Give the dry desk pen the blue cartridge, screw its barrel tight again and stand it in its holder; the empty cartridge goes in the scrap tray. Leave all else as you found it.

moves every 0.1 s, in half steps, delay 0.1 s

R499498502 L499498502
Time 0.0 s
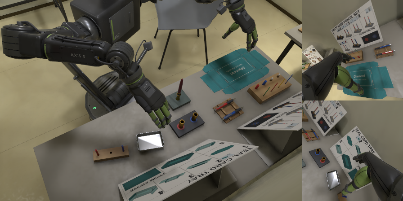C557 R506660345500600500581500441096t515488623i521606624m504606625r487607622l472604602e411614373 L597667435500600500419500559096t515512623i521394624m504394625r487393622l472396602e571660513

Rm500498500
Ri498500500m500481499r500489501l500498501
Ri496500500m500456485r500458494l502476507
Ri495500500m502445462r502437467l506446496
Rm502459456r503449447l507439468
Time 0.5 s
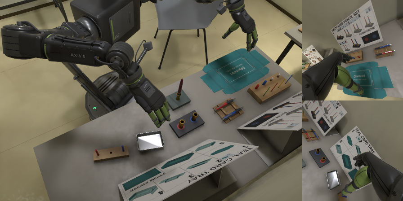C557 R506660345500600500581500441086t515488623i518605624m504572617r487577620l473589608e411614373 L597667435500600500419500559096t515512623i521394624m504394625r487393622l472396602e571660513

Ri498500500m502482469r502477457l505461455
Rl501488465
Rm500499494r500500496l500500486
Rm500500495r500500498l501500496
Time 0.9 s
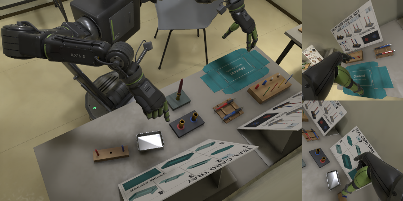C557 R506660345500600500581500441071t515488623i516605624m506543579r490540571l478538564e411614373 L597667435500600500419500559096t515512623i521394624m504394625r487393622l472396602e571660513

Rr500500498l501500498 Lm500502500
Rr500500498l501500498 Li498500500m500519499r500511501l500502501
Rr500500498 Li496500500m500544485r500542494l502524507
Rr500500498 Li495500500m502555462r502563467l506554496
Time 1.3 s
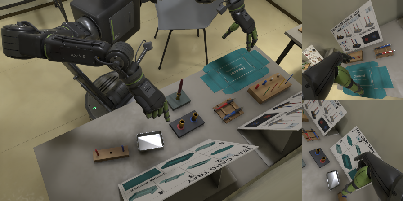C557 R506660345500600500581500441072t515488623i516605624m506543574r490540569l479538561e411614373 L597667435500600500419500559096t515512623i520394624m504406625r487400622l472398603e571660513

Rl500501499 Lm502541456r503551448l507561468
Li498500500m502518469l505539455
Rr500501499 Ll501511465
Rl500500499 Lm500501494l500499484
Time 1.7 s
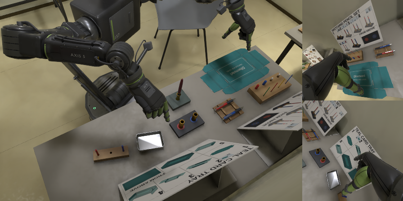C557 R506660345500600500581500441072t515488623i516605624m506543574r490540567l479539560e411614373 L597667435500600500419500559071t515512623i516395624m506456580r490460572l479463570e571660513

Rt500501500i500499500 Lt500499500i500501500m500500495r500499495l500499494
R502498508500498500500t500512501i500489501 L496502499496500501500t500488501i500511501l501500497
R508500514500494500500t500512501i500488501 L487506497493500504500t500486501i500512501
R512502522500492500500t500515501i500485501 L482510495491500506500t500485501i500515501
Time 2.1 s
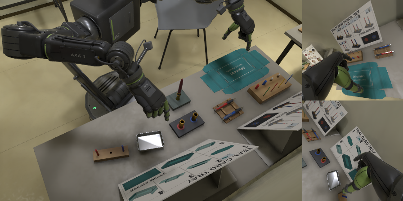C557 R507660346500600500581500442061t515495624i516598625m506543574r490540566l479539559e411614373 L596668434499600499419500559061t515505624i516402625m506457574r490460567l479461560e571661513

R513502525500490500500t500513500i500486500 L479514491490500509500t500487500i500514500
R517502531500488500500t500513500i500487500 L475518490486500510500t500487500i500513500
R520502534500488500500t500513500i500488500 L471518491484500510500t500487500i500512500
R519500538499488498500t500512500i500489500 L470518489483500513500t500488500i500511500
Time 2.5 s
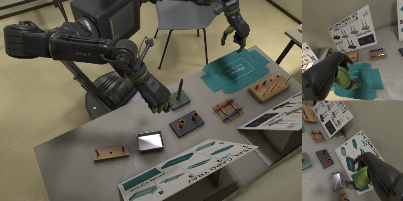C557 R510661351500600500586500449036t515511624i516581625m506543574r490540566l479539559e413614373 L591671432492599490419500559036t515488624i516419625m506457574r490460566l479461560e571665515

R519498540499486498500t500510500i500495500 L470520487483500513500t500491500i500505500
R522500542500484500500t500502500i500496500 L467524486481500513500t500498500i500504500
R524502541500484500500t500502500 L467526484479500516500t500498500i499502500
R526504543500482500500i500496500r500500499 L464528483479500516500i500504499r500500499l500500499
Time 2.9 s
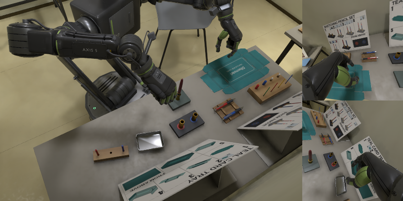C557 R515662360500600500591500459023t515520624i516573625m506543574r490540566l479539559e416613373 L584676428482595476419500559022t515479624i516427625m506457574r490460566l479461560e571673517

R529504544500482500500t501511498i501489498m500500498r500500497l500501498 L462528481479500514500t501490498i501511498m500500498r500500497l500500498
R527504547500482500500t500504499i500496499m501500500r500500499l500501500 L459526480479500514500t500496499i500504499m500499500r500500499l500500499
R526502549499482498500t500499500i499502500m500500501r500500501l500500501 L457526480478500516500t500492498i500507499m500500498r500500498l500499498
R525502547499482498500t499495501 L457526479478500516500t499505501i499494501m500500502r500500502l500500501
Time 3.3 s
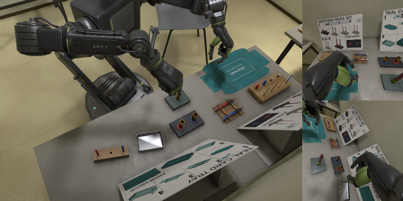C557 R521663370500600500596500472013t516527623i516566624m507543573r490540565l478539559e421612373 L575682423472588461419500559013t516473623i516434624m506456573r490460565l479461558e569682520

R525504545500482500500i499504501 L461526479478500516500
R525504545500482500500e528512488 L461526479478500516500m500500502
R525504547502480499500 L459528480478500516500
R523504546502482499500e528512490 L460530482479500516500
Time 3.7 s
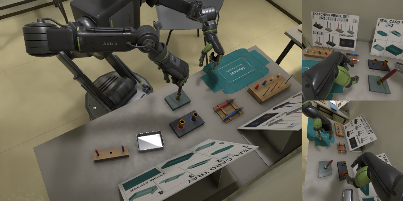C557 R527664380500600499599500486020t515522624i515571625m506543574r490540566l478539560e427612373 L566688417462576447419500559020t515477624i515429625m506457574r490460566l479461559e566693522

R523506546500484500500e530516490 L458530484479500516500
R522510542500484500500 L459526486479500514500e476542513
R521512538499484498500 L463524485481500513500
R519516532499486498500 L465522485483500513500
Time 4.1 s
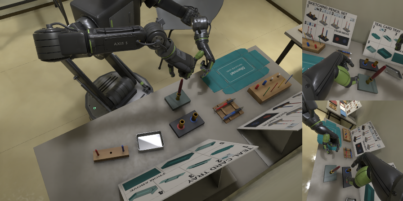C557 R533666389500600500600500499020t515522624i515572625m506543574r490540566l478539560e434615371 L557694413454562436419500559020t515478624i515429625m506457574r490460566l479461559e561703524

R517524524500486500500 L465522487482500511500
R513528517 L468518488484500510500
R510528514 L472516489486500510500
R506524513e513510494 L477512490488500509500
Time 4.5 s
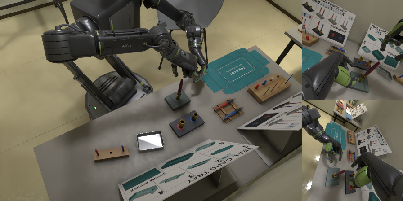C557 R536672394500600500600500506020t515522624i515572625m506543574r490540566l478539560e439616371 L549699410449549430419500559020t515478624i515429625m506457574r490460566l479461559e555712526

R505518509 L479512493489500507500
R502510506 L486508495493500504500
R499502504500498500500
L498498501
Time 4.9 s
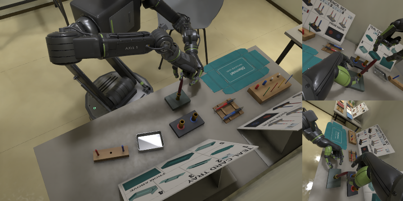C557 R538676396500600500600500506020t515522624i515572625m506543574r490540566l478539560e442617370 L546701408447542427419500559020t515478624i515429625m506457574r490460566l479461559e551717526

hold
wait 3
L498496501
hold
hold
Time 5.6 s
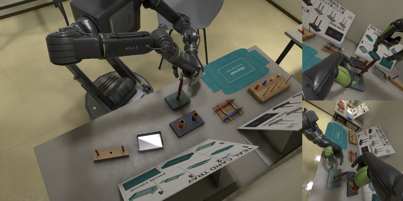C557 R537676396500600500600500507020t515522624i515572625m506543574r490540566l478539560e442617370 L546701408447542427419500559020t515478624i515429625m506457574r490460566l479461559e551717526

Rt500502500i500499500 L499498502
R499502502t500506500i500495500
R499508502
R499514502t500501500i500497500
R501516502t501507498i501493498m500500499r500500499l501500499
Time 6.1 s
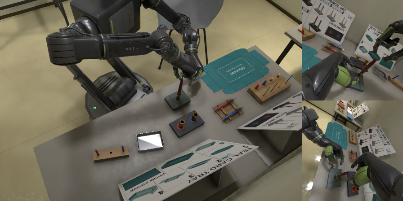C557 R537677396500600500600500507013t515527624i515568626m506543574r490540566l478539560e442617370 L546701408447542427419500559020t515478624i515429625m506457574r490460566l479461559e551717526

R501518504t500499500i500499500m500501500r500500499l501500500
R501520504t500506499i500494499m500500499l500500499
R499520502t500510497i501489497m500500497r500500497l500500497
R497520503t501515495i502485495l501500497
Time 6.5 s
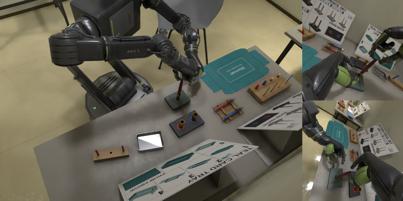C557 R538682396500600500600500507007t515531624i516563625m506544573r490540565l479539559e443618370 L546701408447542427419500559020t515478624i515429625m506457574r490460566l479461559e551717526

R497518503t500495501i499505501m500500502r500500501l500500501e503510495
R498518501t499490503i498510503m500500502r500500502l500500502
R498518501t499489503i498511503m500500502
R501510502t500496501i500504501m500500501r500500501l500500501
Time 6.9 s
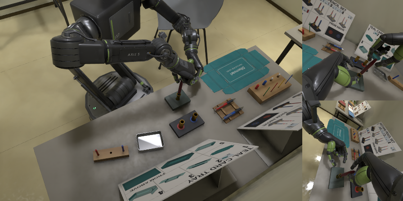C557 R538686396500600500600500507009t515529624i515564625m506543574r490540565l478539559e444620369 L546701408447542427419500559020t515478624i515429625m506457574r490460566l479461559e551717526

Ri501500500
Rt500502500i500499500
Rt500501500
Rt500501500i499499500
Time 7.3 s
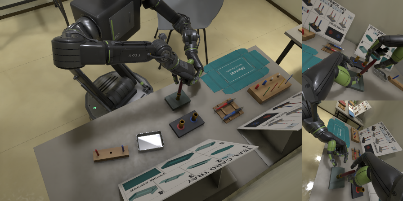C557 R538687396500600500600500507012t515528624i515566626m506543574r490540566l478539560e444620369 L546701408447542427419500559020t515478624i515429625m506457574r490460566l479461559e551717526

Rt500501500i500498500
Rt500505500i500494500
Ri501494500
Rt500505500i501493500
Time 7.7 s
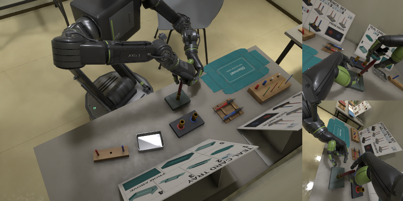C557 R538687396500600500600500507007t515531624i515562626m506543574r490540566l478539560e444620369 L546701408447542427419500559020t515478624i515429625m506457574r490460566l479461559e551717526

Rt500505500i501494500
Rt500504500i500494500
Rt500501499i500497499
Rt501507498i501492497m500500498r500500499l501500499
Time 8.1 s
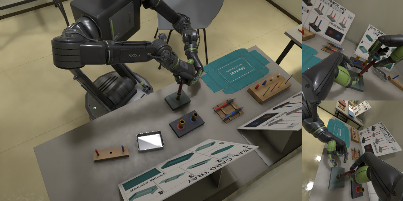C557 R538687396500600500600500507002t515534625i516557627m506543574r490540566l478539560e444620369 L546701408447542427419500559020t515478624i515429625m506457574r490460566l479461559e551717526

Rt501513496i502488495m500500497r500500497l501500497
Rt502515495i503486494m500500497
Rt502516495i503486495m500500497r500500497l501500497
R499498502m500500497r500500497l501501497
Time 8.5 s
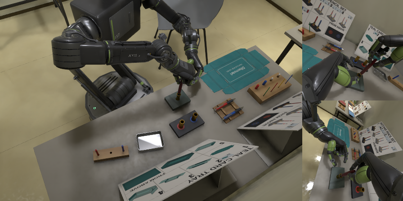C557 R538687396500600500600500507000t515535624i517556625m506543571r490540563l479539557e444620369 L546701408447542427419500559020t515478624i515429625m506457574r490460566l479461559e551717526

Rm500500497
Rt502510497i500489496m500500497r500500497l500500498
Rt502506498i499493497m500500497r500500497l500500498
Rm500500497r500501498l500501498
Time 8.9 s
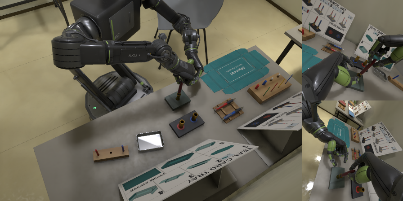C557 R538687396500600500600500507000t514535624i517556626m506544568r490540560l479539554e444620369 L546701408447542427419500559020t515478624i515429625m506457574r490460566l479461559e551717526

Ri501493498m500501498
Rt502508498i501494498r499502499l500501500 Lt500498500
L498500499t500494500i500504500
R498496501 L494504493
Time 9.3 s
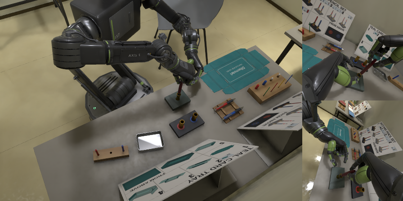C557 R538687396500600500600500507001t515534624i516556626m506544565r490541558l479541552e444620369 L546701408447542427419500559019t515477624i515429625m506457574r490460566l479461559e551717526

R498494501 L493506489
R500492500 L492506488t501500500i500499500
R501492502 L490506486t501493499i501506499m500500499r500500499l500500499
R499492502 L488508485t500499500i500503500m500499500r499500500l500499500
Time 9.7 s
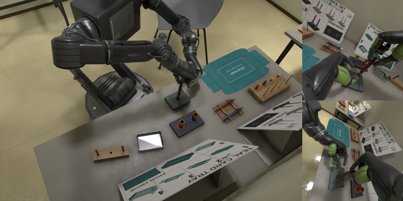C557 R538687396500600500600500507001t515534624i516557626m506545565r490542558l479541553e444620369 L544702405447542427419500559013t515472624i515431625m506457574r490460566l479461559e550718524

L488510485t500493499i500507499m500500499r500500499l500500499
L486512485t499502500i499498500m500500501r500500501l500500501
R500496500 L485512483t499503501i499499501
L485510483t500504501
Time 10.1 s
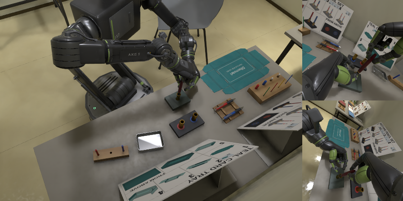C557 R538686396500600500600500507001t515534624i516557626m506545565r490542558l479541553e444620369 L542705402447542427419500559007t515469624i515436625m506457574r490460566l478461559e548720520

L488508487
R499498502 L491508488r500500499
L491506488
L493502489
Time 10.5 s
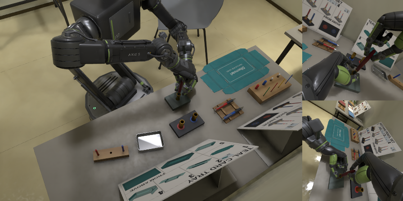C557 R538686396500600500600500507001t515534624i516557626m506545565r490542558l479541553e444620369 L539707398447542427419500559011t515471625i515434626m506457575r490460566l478461560e545722517

L497500495
hold
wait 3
L499496502
L499494502
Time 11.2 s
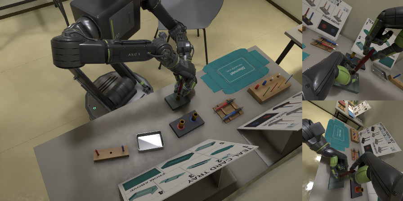C557 R538686396500600500600500507001t515534624i516557626m506545565r490542558l479541553e444620369 L539708397447542427419500559011t515471625i515434626m506457575r490460566l478461560e545723515

hold
L501496502
hold
hold
Lt500494500i501507500
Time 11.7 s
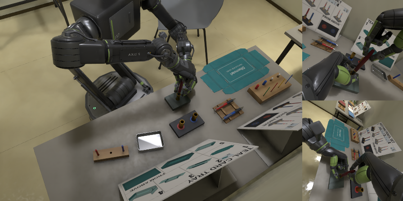C557 R538686396500600500600500507001t515534624i516557626m506545565r490542558l479541553e444620369 L539707397447542427419500559011t515471625i515434626m506457575r490460566l478461560e545723515

hold
Lt500494500i501507500
Lt500495500i501507500
Lt500499500i501507500
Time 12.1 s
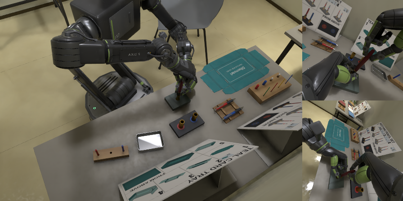C557 R538686396500600500600500507001t515534624i516557626m506545565r490542558l479541553e444620369 L539707397447542427419500559002t515466625i516442626m506457575r490460566l478461560e545722515

Lt500498499
Lt501484495i502515494m500500498r500500499l501500499
Rt500507498i501493498 Lt503471487i505526486m500500497r500500497l501500497
Lt505462481i507534479m500500497
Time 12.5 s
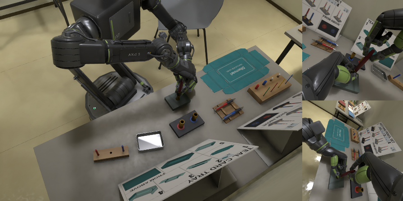C557 R538686396500600500600500507001t515534624i516557626m506545565r490542558l479541553e444620369 L539707397447542427419500559000t515465625i516445626m506457574r490460565l479461559e545722515

Lm500500497r500500497l501500497
Lm500500497r500500497l501500497
Li507534480m500500497
Rt500508497i501491497 Lt503473485i505525485m500500497r500500497l500500498
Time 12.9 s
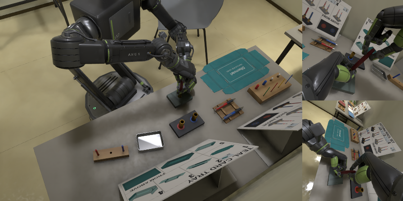C557 R538685396501600500600499507001t516534624i516557626m506545565r490542558l479541553e444620369 L538708397446542427419499559000t513455621i518453623m506456570r490460561l479461555e545723515

Rt500510497i502489497m500500499r500501499l500501499 Lm500500497r500500497l500500498
Rt500511497i502488496m500500498 Lm500500497l500500498
Rt500512496i502486495r500501498 Li505525484m500500497r500499498l500499498
Rt500514495i502485494l500500499 Lm500500497
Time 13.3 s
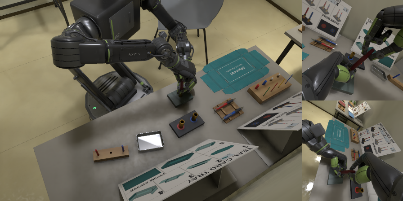C557 R538685397501600500600499507001t516535624i516557626m506545564r490543557l478542552e444619369 L538708396446542427419499559000t512455621i518453623m506456566r491460558l479461553e545723515

Ri503484494 L499498502500500500500m500499498
Lm500499498r499499499l500499499
Rt500515495 Lm500499499
Lr499499499l500499499
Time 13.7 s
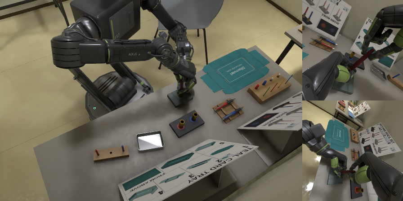C557 R538685397501600500600499507001t516535624i517556626m506545563r490543556l478542551e444619369 L538708396446542427419499559000t512454621i518454622m506455563r490459557l479459552e545723515

L499498502500500500500i505524485r500499499
Lr500498499
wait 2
Lt508476487i505522486
Lt504488495i502511495
Lt500501500i500499500
Lt500502500i500498500
Lt501504500i500497500
Lt502510502i499488501m500501503r500502502l500501501
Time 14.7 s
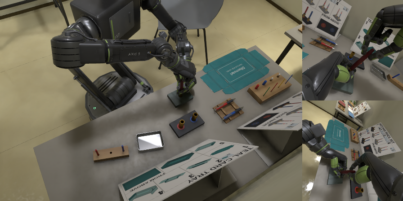C557 R538685397501600500600499507001t516535624i517556626m506545563r490543556l478542551e444619369 L538708396446542427419498559000t510456621i517451623m506455563r490457556l478459551e545723514

Lt503513503i498483502m500502504r500503504l500501503
Lt503512503m500501507r500502507l501503504
Lm500500504l501501506
Lt502504501m500500503r500500503l500500504
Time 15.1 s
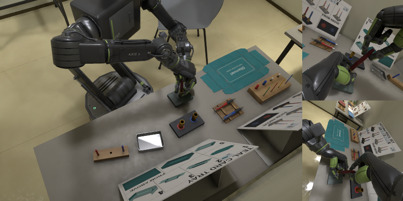C557 R538686396500600500600500507001t516535624i517556626m506545563r490543556l478542551e444620369 L538708396446542427419499559006t513468623i516436625m506457567r490460560l478460554e545723515

Lt501503500m500500502r500500502l500500502
Lt501502500m500500502r500500502l500500502
Lm500500502r500500502
R499500502 L503498503m500500502r500500502
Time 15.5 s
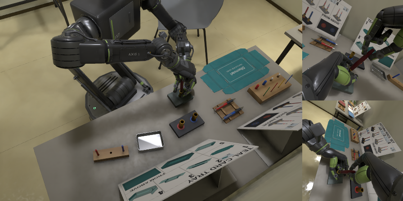C557 R538686396500600500600500507001t516535624i517556626m506545563r490543556l478542551e444620369 L538708396446542427419499559012t515472624i516433625m506457571r490460564l478461558e545723515

R501500504 L506498509499500498500m500500502
R502500506 L509498510m500500502
R502500508 L506498509
R502500508 L504498507
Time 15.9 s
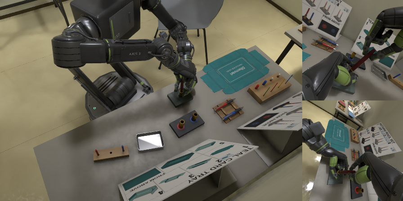C557 R539686397500600500600500507001t516535624i517556626m506545563r490543556l478542551e445619370 L539708398446542427419499559012t515472624i516433625m506457573r490460566l478461559e545722516

R505500509 L505498509
R505500511e510504499 L507498511m500499501
R507500511 L508496512
R506500509t503512496i501488495m500501499e509512495 L506496513
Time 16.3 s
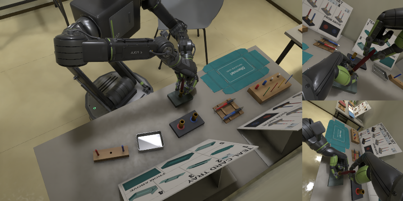C557 R540686399500600500600500507000t514535624i517556626m506545563r490543556l478542551e446619370 L541708399446542427419499559012t515472624i516433625m506457574r490460566l478461559e546722518

R505498509t504508498i500492497 L505498511
R502498508t504507499i500494498m500500501r500500501e505512495 L504500507
R502498506t503507498l501500501 L502498506
R501500504m500499502 L501498504
